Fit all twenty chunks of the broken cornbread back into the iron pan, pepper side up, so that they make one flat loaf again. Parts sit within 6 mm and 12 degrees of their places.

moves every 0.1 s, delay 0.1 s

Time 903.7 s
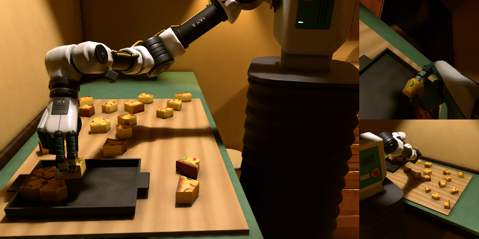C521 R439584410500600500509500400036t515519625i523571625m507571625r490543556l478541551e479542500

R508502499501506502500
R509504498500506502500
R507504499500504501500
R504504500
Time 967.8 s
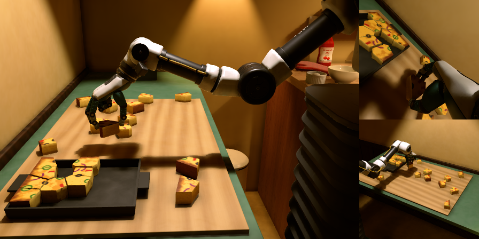C521 R445584458500600500405500470052t515512624i524579625m506580625r490543556l478542551e544552457

B496499576
B497498572
B497498566
B497499560
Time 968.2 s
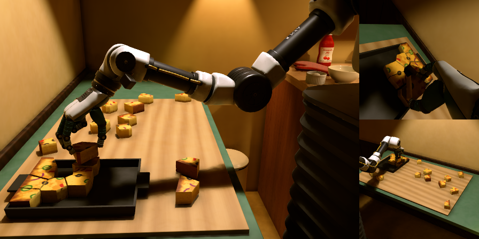C521 R440584422500600500413500450052t515512624i524579625m506580625r490543556l478542551e538552443

Rt499509499m500495499 B497499552
B498499544
B498499534
R501498500 B499499524
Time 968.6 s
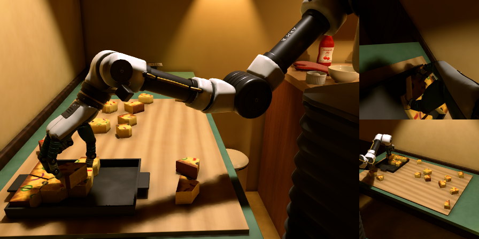C521 R442584400500600500421500439052t514512624i524579625m506580625r490543556l478542551e536552434

B499500514
hold
hold
hold
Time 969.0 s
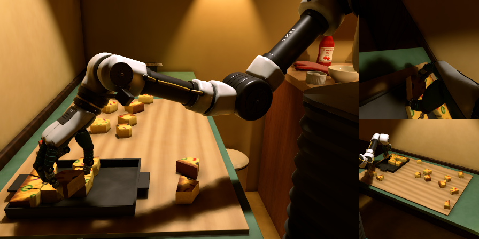C521 R442584396499600500423500437052t514512624i524579625m506580625r490543556l478542551e535552432

hold
R501500503500502500500
R501503506499503500500t501509500
R501504506499503501500
R501504504499503501500
